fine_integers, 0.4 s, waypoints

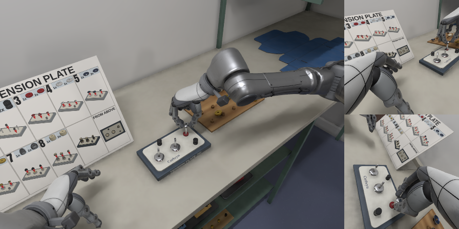R 557 -204 82, 0 0 -100, 82 57 0, 15, tips 16 33 135, 26 63 135, 7 66 136, -10 44 65. L 532 127 78, -6 -45 -89, -91 40 -15, 104, tips 9 10 133, 25 -112 135, 6 -113 135, -11 -113 131. Base. Camera 189 160 601, 56 -47 -68, -67 -74 -4
55726,-20397,8239,-14494,-27841,-45,1518,1565,3326,13474,2556,6288,13541,735,6640,13576,-1047,4435,6537,53207,12699,7808,14852,-23645,5236,10370,877,991,13309,2487,-11246,13485,647,-11256,13531,-1137,-11328,13127,0,0,0

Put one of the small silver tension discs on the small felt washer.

55845,-20423,7747,-14494,-27843,-43,15,1565,3826,13322,2533,6166,13493,713,6269,13442,-1049,4432,6546,53222,12710,7801,14855,-23650,5222,10370,877,991,13309,2492,-11246,13485,647,-11256,13531,-1140,-11329,13127,-2,-2,1
